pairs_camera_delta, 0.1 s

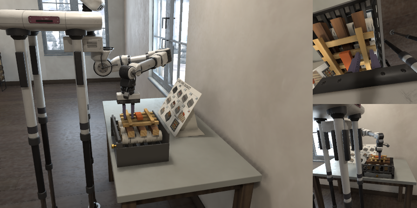R -141 60 1269, -2 95 32, -97 7 -24, 28. Base. Camera 1424, 2 -95 -32

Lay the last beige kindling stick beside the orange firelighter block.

position x=-5 y=-42 z=-15 rotation rx=-0.1 ry=+0.0 rz=-0.1
